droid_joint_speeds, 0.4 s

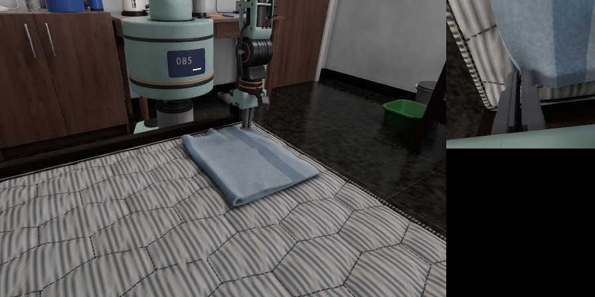R joints -9 62 -3 112 3 5 1, 480 39 549, 1 -5 -100, 7 -100 5, 3. Torso joints 29. Camera 1078 -413 914, -74 46 -50, 52 86 2

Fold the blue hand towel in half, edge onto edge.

[0.04, 0.02, 0.01, -0.01, -0.01, -0.01, -0.02, 0.92, 0.000]
